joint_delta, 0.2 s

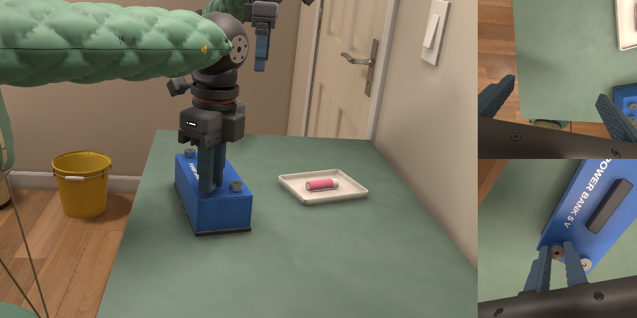R joints -58 127 66 112 107 -85 -102, 709 -277 87, 0 -1 -100, 41 91 0, 18. L joints 94 32 -66 99 -83 115 -111, 751 95 208, 0 0 -100, 0 -100 0, 110. Torso joints 457. Camera 811 -984 416, -8 92 -38, 99 11 7

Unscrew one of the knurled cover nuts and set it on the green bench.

R507503493498510503237491 L502499501499501501500500 T497
